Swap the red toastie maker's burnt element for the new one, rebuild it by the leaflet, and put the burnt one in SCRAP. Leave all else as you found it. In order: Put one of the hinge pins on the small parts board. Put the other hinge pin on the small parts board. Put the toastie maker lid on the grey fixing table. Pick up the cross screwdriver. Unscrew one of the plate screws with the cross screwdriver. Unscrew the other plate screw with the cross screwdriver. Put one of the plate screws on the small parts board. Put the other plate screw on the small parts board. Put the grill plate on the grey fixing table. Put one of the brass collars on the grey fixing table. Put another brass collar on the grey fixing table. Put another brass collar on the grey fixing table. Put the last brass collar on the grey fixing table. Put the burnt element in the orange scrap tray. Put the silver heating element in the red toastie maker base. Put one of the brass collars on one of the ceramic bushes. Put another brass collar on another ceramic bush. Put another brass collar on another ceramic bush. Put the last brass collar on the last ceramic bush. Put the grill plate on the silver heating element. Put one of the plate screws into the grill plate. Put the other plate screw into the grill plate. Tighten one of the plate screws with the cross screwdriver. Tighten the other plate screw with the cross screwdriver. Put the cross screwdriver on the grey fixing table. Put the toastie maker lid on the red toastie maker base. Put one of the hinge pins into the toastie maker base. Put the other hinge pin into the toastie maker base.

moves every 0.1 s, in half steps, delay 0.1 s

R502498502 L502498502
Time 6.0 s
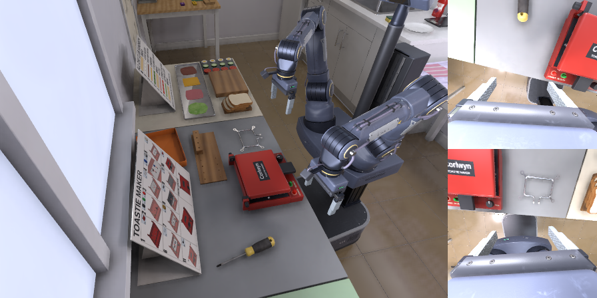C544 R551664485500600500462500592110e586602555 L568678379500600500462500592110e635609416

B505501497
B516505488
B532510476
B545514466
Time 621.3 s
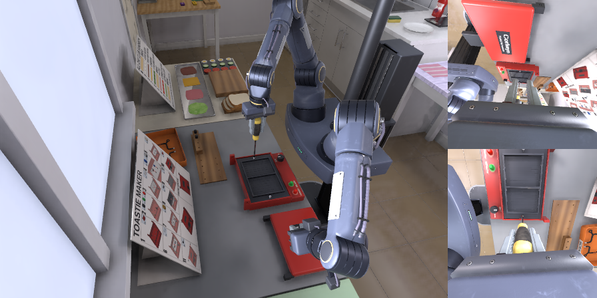C544 R524671451501600499402500480029e551579517 L544673349485571569402500479018e573601378

R502506502500562500500
R503506505498562500500
R503506505498562500500
R502506502500564500500
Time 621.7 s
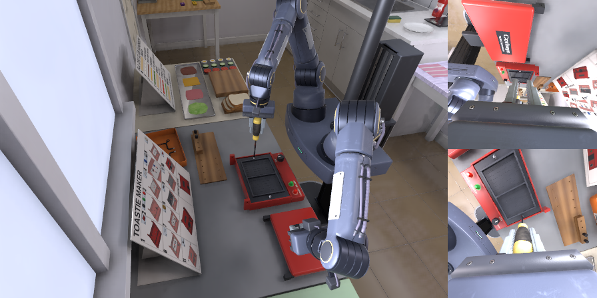C544 R524671451500600498403500523029e554578516 L544673349485571569402500479018e573601378

R500506502500564498500
R500506502500562498500
R503506505498562500500
R502506502500562500500
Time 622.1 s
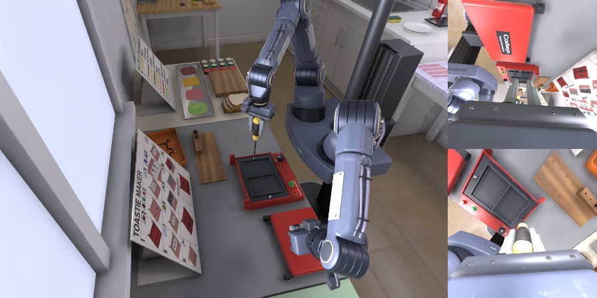C544 R524671451500600499421501562029e557577513 L544673349485571569402500479018e573601378

R502506502500562500500
R502506502500562500500
R502506502500562500500
R502506502500562500500
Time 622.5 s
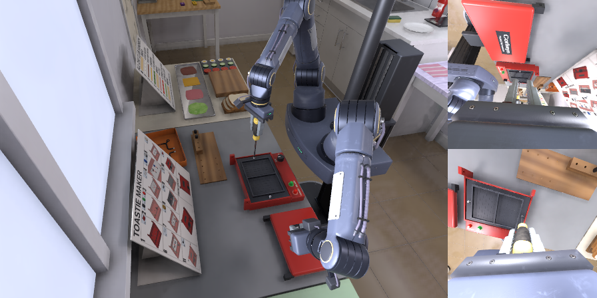C544 R524671451499600499455500589029e560576511 L544673349485571569402500479018e573601378

R501506504498562500500
R501506504498562500500
R502506502500562500500
R502506502500562500500
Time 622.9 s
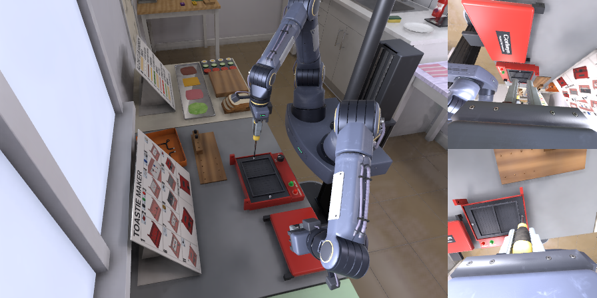C544 R524671451499600499497501600029e563576509 L544673349485571569402500479018e573601378

R502506502500562500500
R502506502500562500500
R502506502500564500500
R502506502500562500500
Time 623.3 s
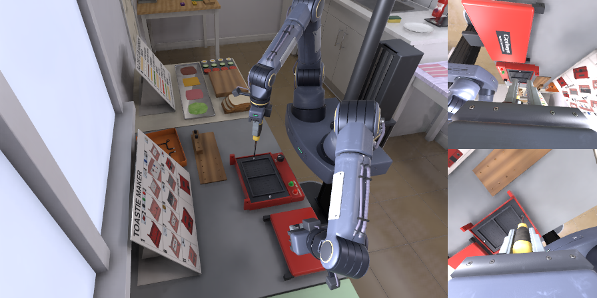C544 R524671451499600500539500592029e567576506 L544673349485571569402500479018e573601378

R502506502500562500500
R506506503500562502500
R506506503500562502500
R502506502500562500500
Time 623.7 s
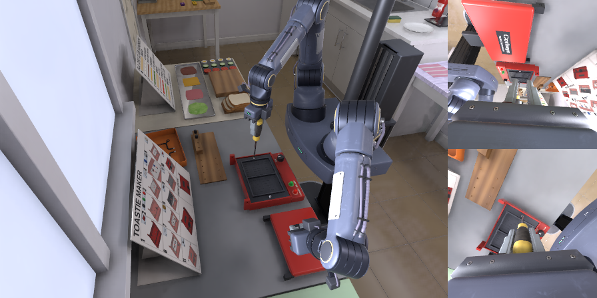C544 R524671451498600501574501567029e570576503 L544673349485571569402500479018e573601378

R500506502500562498500
R501506504498562500500
R504506503500562502500
R506506503500562502500
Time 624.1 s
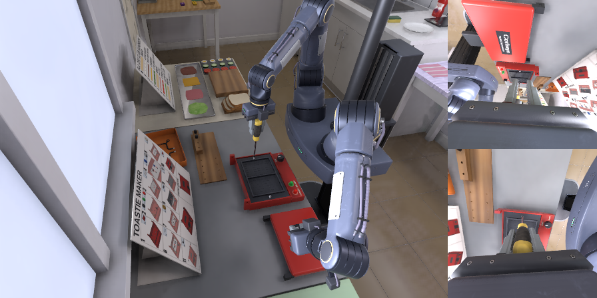C544 R523671451499600501596500529029e573577500 L544673349485571569402500479018e573601378

R502506502500562500500
R502506502500562500500
R502506502500562500500
R502506502500560500500
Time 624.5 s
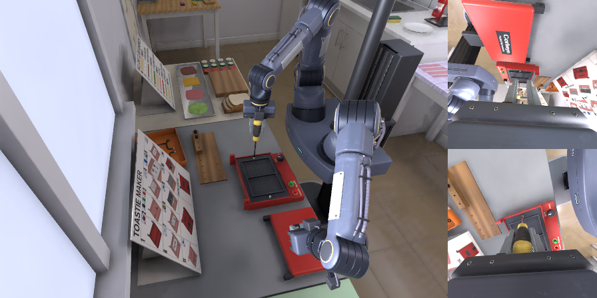C544 R523671451500600502599500486029e577578496 L544673349485571569402500479018e573601378

R502506502500562500500
R502506502500562500500
R502506502500562500500
R502500502500548500500
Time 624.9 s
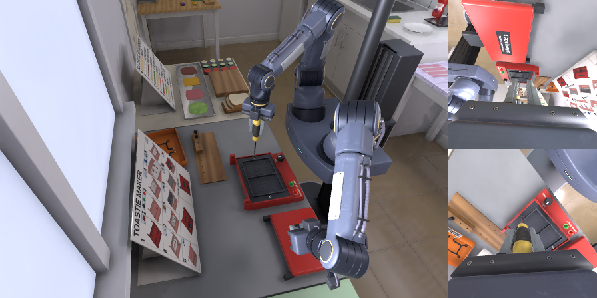C544 R523671451501600502584500446029e580579493 L544673349485571569402500479018e573601378

R502496502500520500500
R506496503500500502500
R506496503500492502500
R502496502500492500500
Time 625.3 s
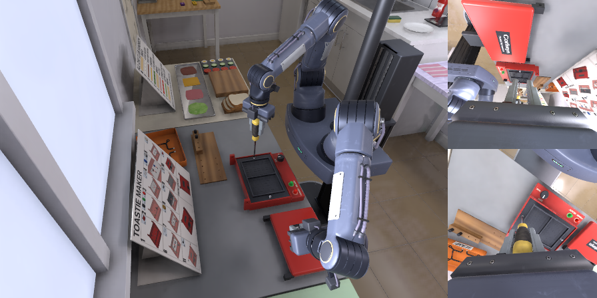C544 R524671451500600501577501436029e582579492 L544673349485571569402500479018e573601378

R499494504
R499494504
R502494502
R502494502
